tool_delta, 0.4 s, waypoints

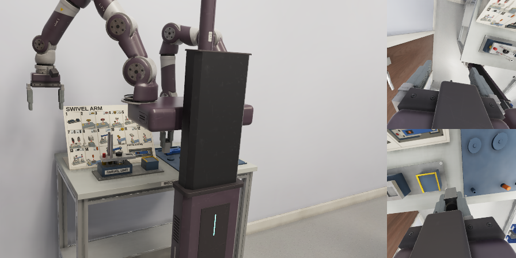R -98 432 1497, 0 100 1, 83 0 55, 27. L -534 239 1228, 0 100 -1, 86 1 51, 94. Base. Camera 551, 2 23 97, 100 -7 0

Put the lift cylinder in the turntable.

R519401487500500503495 L500500500500500500500 B500500500
